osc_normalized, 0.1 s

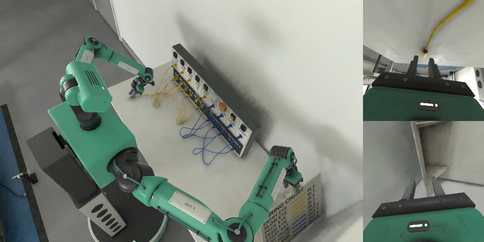R 571 -652 1094, 11 -51 -85, 11 86 -50, 44. L 427 439 834, -59 27 -76, -42 -91 0, 29. Base. Camera -26 -627 2127, 37 43 -82, 77 -64 0

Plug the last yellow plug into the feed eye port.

[0.000, 0.000, 0.000, 0.000, 0.000, 0.000, 0.21, 0.002, 0.000, -0.019, 0.000, 0.000, 0.000, 0.47, 0.000, 0.000, 0.000]
